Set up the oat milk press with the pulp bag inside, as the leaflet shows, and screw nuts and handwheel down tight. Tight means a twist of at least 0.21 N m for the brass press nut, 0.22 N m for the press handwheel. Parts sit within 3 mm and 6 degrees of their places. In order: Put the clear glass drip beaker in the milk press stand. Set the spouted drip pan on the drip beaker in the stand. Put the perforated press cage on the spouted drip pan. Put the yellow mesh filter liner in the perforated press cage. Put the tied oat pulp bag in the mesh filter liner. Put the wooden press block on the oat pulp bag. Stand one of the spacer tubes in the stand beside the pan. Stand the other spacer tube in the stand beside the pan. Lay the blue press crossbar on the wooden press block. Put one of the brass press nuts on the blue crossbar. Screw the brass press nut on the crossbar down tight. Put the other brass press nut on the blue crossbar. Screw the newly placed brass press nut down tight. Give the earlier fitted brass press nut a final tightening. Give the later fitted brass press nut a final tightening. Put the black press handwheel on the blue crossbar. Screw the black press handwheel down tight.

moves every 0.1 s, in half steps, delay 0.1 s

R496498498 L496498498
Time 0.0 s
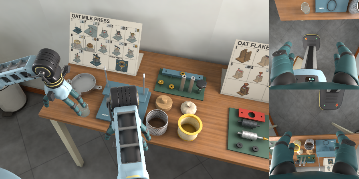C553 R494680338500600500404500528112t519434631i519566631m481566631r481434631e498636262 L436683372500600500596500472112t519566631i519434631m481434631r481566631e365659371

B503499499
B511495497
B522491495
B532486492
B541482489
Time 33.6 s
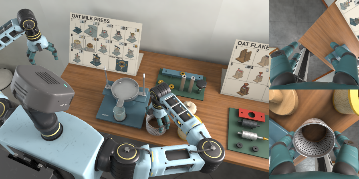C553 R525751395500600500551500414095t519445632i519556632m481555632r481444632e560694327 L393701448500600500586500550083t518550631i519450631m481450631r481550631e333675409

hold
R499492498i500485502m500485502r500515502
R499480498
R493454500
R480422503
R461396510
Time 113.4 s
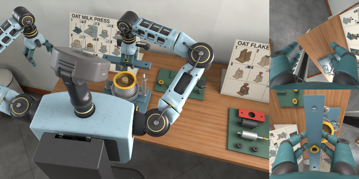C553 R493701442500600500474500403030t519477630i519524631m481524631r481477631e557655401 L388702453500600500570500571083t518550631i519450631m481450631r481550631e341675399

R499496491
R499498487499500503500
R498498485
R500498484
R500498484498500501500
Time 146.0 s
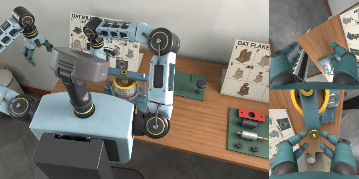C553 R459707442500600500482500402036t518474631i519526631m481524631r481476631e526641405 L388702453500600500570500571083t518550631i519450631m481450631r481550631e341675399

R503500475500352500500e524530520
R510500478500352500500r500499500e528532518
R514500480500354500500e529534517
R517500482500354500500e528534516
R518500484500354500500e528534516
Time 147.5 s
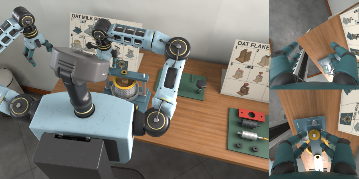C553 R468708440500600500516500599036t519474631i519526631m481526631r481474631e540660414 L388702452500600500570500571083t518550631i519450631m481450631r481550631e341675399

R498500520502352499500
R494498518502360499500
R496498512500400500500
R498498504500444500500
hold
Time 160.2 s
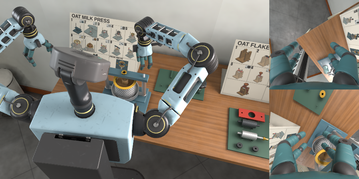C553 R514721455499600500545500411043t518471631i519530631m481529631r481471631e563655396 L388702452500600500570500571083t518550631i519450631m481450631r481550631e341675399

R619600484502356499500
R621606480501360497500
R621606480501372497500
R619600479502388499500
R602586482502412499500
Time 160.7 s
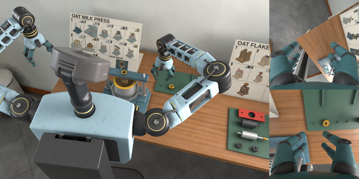C553 R539742452499600500599501485043t518471631i519530631m481529631r481471631e576669387 L388702452500600500570500571083t518550631i519450631m481450631r481550631e341675399

R578564485502440499500e526546470
R549540491502464499500
hold
hold
hold
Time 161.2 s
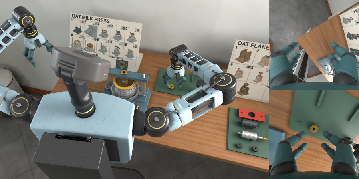C553 R549751451499600500599501513043t518471631i519530631m481529631r481471631e580675383 L388702452500600500570500571083t518550631i519450631m481450631r481550631e341675399

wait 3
R499498498
hold
hold
R499512498
R498526497
R500546496
R500558496
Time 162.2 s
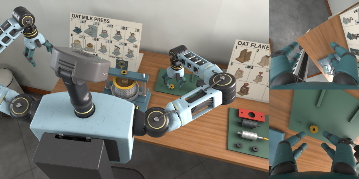C553 R549753451500600500599500513043t518471631i519530631m481529631r481471631e579676384 L388702452500600500570500571083t518550631i519450631m481450631r481550631e341675399

R501556495
R500546496
R501528497
hold
hold
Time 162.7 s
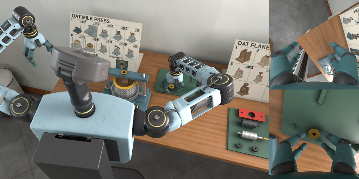C553 R549763450500600500599500513043t518471631i519530631m481529631r481471631e579679385 L388702453500600500570500571083t518550631i519450631m481450631r481550631e341675399

hold
hold
Rt500512500i500488500m500488500r500512500
hold
Rt500509500i500491500m500492500r500508500
Rt500503499i500493498m500494498r500506498
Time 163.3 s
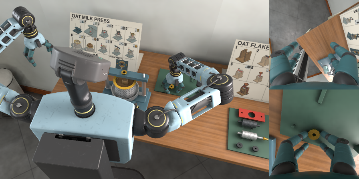C553 R549763450500600500599500513025t518480631i519521632m481520631r481480631e579679385 L388702452500600500570500571083t518550631i519450631m481450631r481550631e341675399

Rt500505498i500490496m500493497r500507497
Ri500491497r500506498
R499490498t500506498i500491497m500494498r500506498
R499476498m500497500r500503500
R495448496500488500500
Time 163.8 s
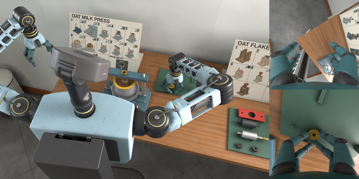C553 R549763450500600500599500513023t518480631i519520631m481512628r481488628e579679385 L388702453500600500570500571083t518550631i519450631m481450631r481550631e341675399

R486418492500466500500
R469390488500436500500e502466487
R454368486500406500500e498456489
R444360480499382498500e492452498
R437358477499366498500
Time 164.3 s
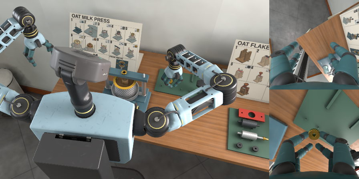C553 R544744449500600501588500548023t518480631i519520631m481511629r481489629e580672382 L388702452500600500570500571083t518550631i519450631m481450631r481550631e341675399

R434362477499360498500
R434366477497356499500
R432368476497356499500e476456519
R429370473497356499500e473452521
R424382467498364501500e470454523
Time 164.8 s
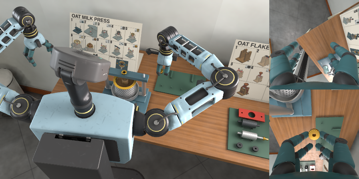C553 R531716445500600501508499600023t518481631i519520631m481511629r481489629e576664383 L388702452500600500570500571083t518550631i519450631m481450631r481550631e341675399

R418406458498378501500e471462525
R423438458498404501500e474472523
R437470461498434501500
R456490470498460501500
hold
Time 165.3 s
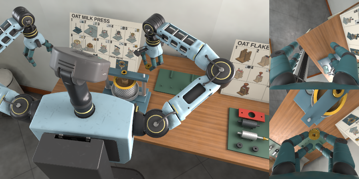C553 R516701437500600500440500580023t518481631i519520631m481511629r481489629e572658387 L388702452500600500570500571083t518550631i519450631m481450631r481550631e341675399

hold
R498498497
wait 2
R500500496
R500500493
R498500489
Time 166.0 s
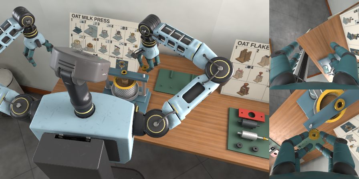C553 R514701436500600500435500576023t518481631i519520631m481511629r481489629e572658387 L388702453500600500570500571083t518550631i519450631m481450631r481550631e341675399

R499502487
R498502485
R498502485498500501500
R497502483
R496504486
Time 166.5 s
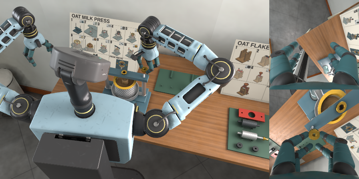C553 R513701434499600500435500576023t518481631i519520631m481511629r481489629e573658386 L388702452500600500570500571083t518550631i519450631m481450631r481550631e341675399

R496506486
R498508489
R500512493
R500514496
R501514497
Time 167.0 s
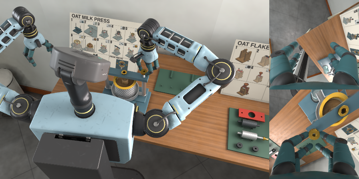C553 R513703432499600499435500576023t518481631i519520631m481511629r481489629e573659386 L388702452500600500570500571083t518550631i519450631m481450631r481550631e341675399

R501514497
R501512497
R501512497
R501510497
R501508497
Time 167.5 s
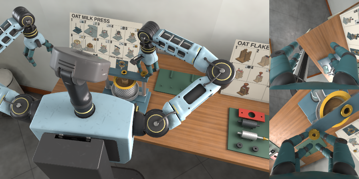C553 R513706432499600499435500576023t518481631i519520631m481511629r481489629e574660386 L388702453500600500570500571083t518550631i519450631m481450631r481550631e341675399

hold
hold
hold
hold
R504498491500548500500t500508498i500488497m500497499r500503499e500492493
R507498484500598500500t500514495i500479492m500488494r500511494e504488484
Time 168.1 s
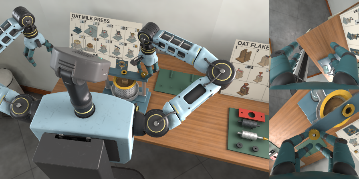C553 R513707432499600499439500579023t518481631i519520631m481511629r481489629e574660386 L388702453500600500570500571083t518550631i519450631m481450631r481550631e341675399

R505498478500638500500t500519492i500471486m500481489r500519489e505486478
R503498475500652500500t501519492i500471486m500484491r500516491e505486478
R498498473500654500500t501520492i500470486m500485492r500515492e502486480
R493498476498656501500e501482483
R486498478498656501500e497480488
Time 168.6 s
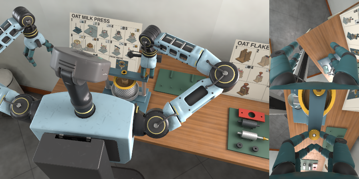C553 R514707427499600500536500593021t519482630i519519631m481505626r481494626e575657381 L388702452500600500570500571083t518550631i519450631m481450631r481550631e341675399

R484498482500656500500e492476491
R479498485500654500500e488474496
R478498490500654500500e483470499
R476498496500656500500t500519493i500471487m500487493r500514493e479466501
R477498500500656500500e476464503
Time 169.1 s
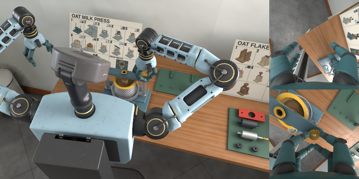C553 R510707424499600501600500510021t519482630i519519631m481505626r481494626e573652380 L388702452500600500570500571083t518550631i519450631m481450631r481550631e341675399

R477498505501656502500e473462505
R480498510501656502500t500517493i500472487m500488493r500512493e470460504
R483498515500656500500t500516494i500473488m500489494r500511494e468460505
R487498517500656500500t500515494i500475489m500491495r500509495e465462505
R491498520500654500500t500514495m500491496r500509496e474478511
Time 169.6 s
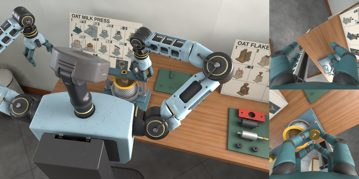C553 R505707427501600501553500415022t518482630i519520631m481506627r481494627e566644381 L388702452500600500570500571083t518550631i519450631m481450631r481550631e341675399

R496498521502654499500i500476490m500492496r500508496
R501498521502654499500e486492511
R505498520502656499500t500513495i500477490m500492496r500507496e488492507
R511498519500656500500i500477491m500493497e498504508
R517498516500656500500i500478491r500507497e501504506
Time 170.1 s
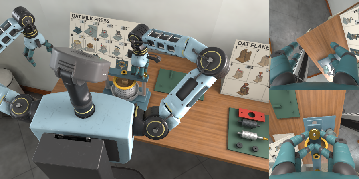C553 R506707431501600500448501415022t518482631i519520631m481506627r481494627e563642383 L388702453500600500570500571083t518550631i519450631m481450631r481550631e341675399

R519498512500654500500e507508503
R521498508502654499500i500477491e509510499
R523498503502656499500e510508494
R522498498500648500500
R516498495500606500500
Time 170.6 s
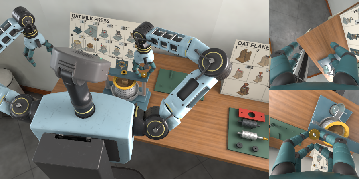C553 R510707433500600499400501507022t518482631i519520631m481506627r481494627e565643382 L388702452500600500570500571083t518550631i519450631m481450631r481550631e341675399

R510498497500558500500
hold
R501498497
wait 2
Rt500507498i500489496m500496498r500504498
R499498498500492500500t500499500i500499500m500501500r500501500
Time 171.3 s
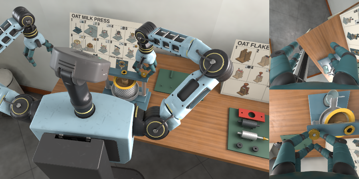C553 R511707433500600499405500532022t518481631i519519631m481506627r481494627e565643380 L388702453500600500570500571083t518550631i519450631m481450631r481550631e341675399

R493498500500452500500t500498500i500502500m500502500r500498500
R486500499500404500500t500496500i500504500m500504500r500496500
R480500498500368500500t500493500i500507500m500512502r500487502
R478500495500352500500t500493500i500507500m500514503r500485503e501518525
R479500489500348500500t500497500i500503500m500513503r500486503e503518520
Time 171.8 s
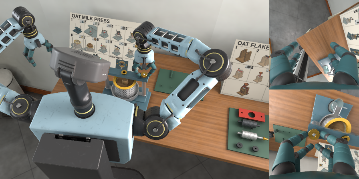C553 R508707433501600499402501481034t518475631i519525632m481513628r481487628e566646384 L388702452500600500570500571083t518550631i519450631m481450631r481550631e341675399

R482500483500348500500m500509502r500491502e505518516
R485500479500346500500t500502500i500499499r500495501e509522511
R491500477500346500500t500501500m500503500
R494500475500346500500m500502500r500498500
R499498475500348500500
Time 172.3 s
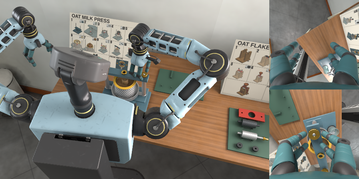C553 R505707430501600501472501404036t518474631i519526631m481525631r481475631e568650386 L388702452500600500570500571083t518550631i519450631m481450631r481550631e341675399

R505500474500348500500e520528497
R509500476500346500500e520526495
R515500479500346500500e523528491
R517498482500346500500e523530491
R519500486500346500500e523532491
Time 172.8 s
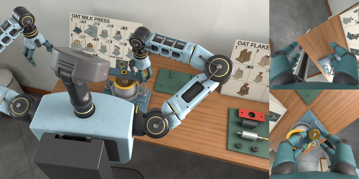C553 R506707426500600502573501431036t518474631i519526631m481525631r481474631e572656385 L388702452500600500570500571083t518550631i519450631m481450631r481550631e341675399

R523500491500346500500e520530490
R523500495500348500500e518528491
R523500500500348500500e515526493
R522498505500348500500e512528500
R521500508500346500500e507524503
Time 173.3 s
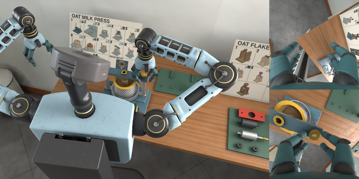C553 R510707425499600501595501533036t518474631i519526631m481526631r481474631e576662383 L388702452500600500570500571083t518550631i519450631m481450631r481550631e341675399

R517500513500346500500e504520507
R515500517500346500500e500518512
R509500518500346500500e496514516
R505500520502346499500e494512518
R498500520502346499500e490510522
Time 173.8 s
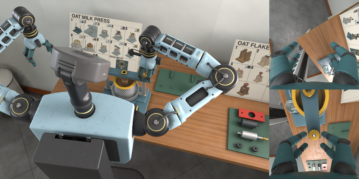C553 R514707428498600499514501599036t518474631i519526631m481526631r481474631e576665386 L388702452500600500570500571083t518550631i519450631m481450631r481550631e341675399

R495498519500354500500e488508523
R494498513500394500500
hold
hold
R501500497
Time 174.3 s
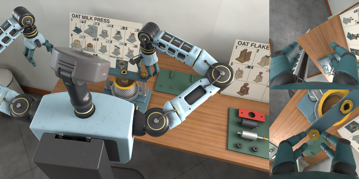C553 R513707432499600499440501580036t518474631i519526631m481526631r481474631e574666389 L388702453500600500570500571083t518550631i519450631m481450631r481550631e341675399

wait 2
R501500497500500500500
Rt500506500i500495500m500495500r500505500
Rt500512500i500489500m500489500r500511500
Ri500489500r500511500
R501500497500502500500t500502499i500496499m500496499r500504499
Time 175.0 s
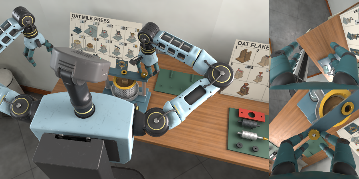C553 R513707431499600499439501579025t518480632i519521631m481519631r481480631e574667389 L388702452500600500570500571083t518550631i519450631m481450631r481550631e341675399

R501500497500510500500t500508496i500487495m500490495r500510495
R505500492500548500500t500515493i500476489m500481490r500519490
R507500484500594500500t500518492i500473487m500478489r500522489
R505498478500630500500t500519492i500472487m500483492r500517492e509490480
R503498475500646500500t500519492e508488479
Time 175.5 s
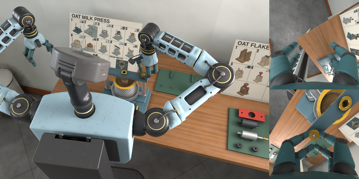C553 R513707430499600499467501594022t518481630i519519630m481505625r481494625e575666387 L388702453500600500570500571083t518550631i519450631m481450631r481550631e341675399

R497498476500650500500e506484482
R493498476500652500500e503486486
R489498478500654500500e499484491
R484498482500654500500e497482495
R482498485500654500500e492478498
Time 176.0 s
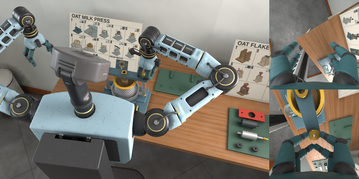C553 R513707426499600500567500574022t518482630i519519630m481505626r481494626e576663384 L388702452500600500570500571083t518550631i519450631m481450631r481550631e341675399

R479498489500652500500e489476502
R478498495500652500500e485474507
R477498497501652502500e484472508
R479498504501654502500e480472510
R479498508501654502500e478470511
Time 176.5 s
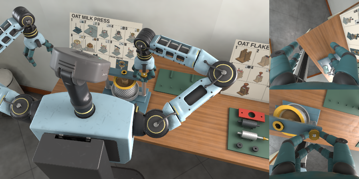C553 R508707425500600501597501476022t518482630i519520630m481505626r481494626e573658385 L388702453500600500570500571083t518550631i519450631m481450631r481550631e341675399

R482498513500654500500e477470512
R486498516500652500500e476470510
R490498518500652500500e477472509
R495498519500652500500e480472505
R501498521502654499500e480474503
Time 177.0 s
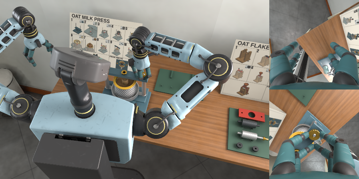C553 R505707428501600501523500403022t518482630i519520630m481505626r481494626e569652386 L388702453500600500570500571083t518550631i519450631m481450631r481550631e341675399

R505498520502654499500e483474499
R509498518502652499500e485476495
R515498517500652500500e488476491
R517498513500652500500
R520498509500652500500t501518493i499471486
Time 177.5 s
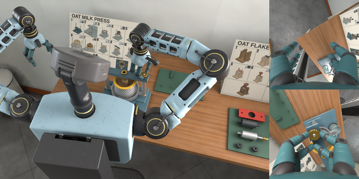C553 R507707432501600499425500434022t518482630i519520630m481505626r481494626e566647385 L388702452500600500570500571083t518550631i519450631m481450631r481550631e341675399

R521498504502652499500
R521498499502646499500e495478477
R517498497500606500500
hold
hold
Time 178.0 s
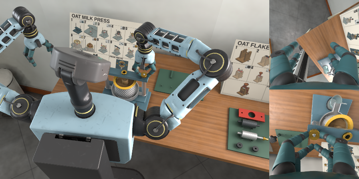C553 R510707433500600499403500524022t519482630i519519630m481505626r481494626e566643381 L388702452500600500570500571083t518550631i519450631m481450631r481550631e341675399

hold
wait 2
Rt500515495i499476490m500490495r500511495
R499498498500492500500t500506498i500491497m500496498r500504498
R493498500500452500500t500499500i500501500m500501500r500499500
R486498499500406500500t500497500i500503500m500503500r500497500
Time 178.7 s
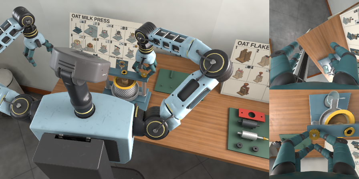C553 R511707433500600499403500526023t519481630i519520631m481506626r481494626e566644381 L388702452500600500570500571083t518550631i519450631m481450631r481550631e341675399

R481498495500370500500t500496500i500505500m500504500r500495500
R479500492500354500500t500494500i500506500m500513502r500488502e500518523
R481500488502348499500t500494500m500514503r500486503e501516518
R482500485500346500500t500498500i500501500m500513503r500487503
R486500481500346500500m500509503r500491503
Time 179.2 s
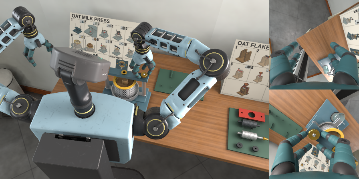C553 R507707432501600500421501439038t519473631i519527631m481518629r481482629e566647386 L388702453500600500570500571083t518550631i519450631m481450631r481550631e341675399

R491500477500348500500
R494500475501348502500m500503501r500497501e515524502
R501500474501348502500
R505500474500348500500m500501500
R509500476500348500500
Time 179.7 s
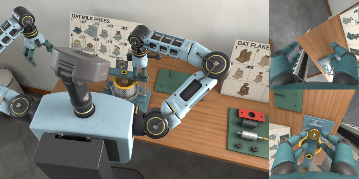C553 R505707428501600501518501402036t519474631i519526631m481525631r481475631e570653386 L388702453500600500570500571083t518550631i519450631m481450631r481550631e341675399

R514500480500348500500e519528493
R517500482500348500500e522528489
R522498486500348500500e520526488
R523498491500346500500e520528490
R523500495500346500500e516528492
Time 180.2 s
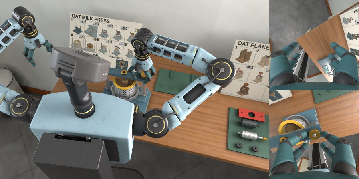C553 R508707425499600502595501470036t519474631i519526631m481525631r481474631e574659384 L388702452500600500570500571083t518550631i519450631m481450631r481550631e341675399

R523500500500346500500e514528496
R522500505500348500500e511524498
R520500509500348500500e508522502
R517500513500348500500e504520507
R515498517500348500500e500518512
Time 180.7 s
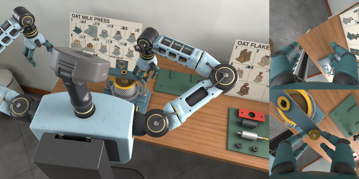C553 R512707426498600500571501571036t519474631i519526631m481525631r481474631e576664384 L388702452500600500570500571083t518550631i519450631m481450631r481550631e341675399

R510498520500348500500e496514516
R504500521502346499500e494514520
R498500520502346499500e490510522
R494500518500354500500e488508523
R496500512500396500500
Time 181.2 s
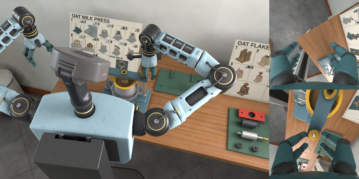C553 R513707430499600499470501595036t519474631i519526631m481525631r481474631e575666387 L388702453500600500570500571083t518550631i519450631m481450631r481550631e341675399

R497500507500442500500
hold
hold
hold
hold
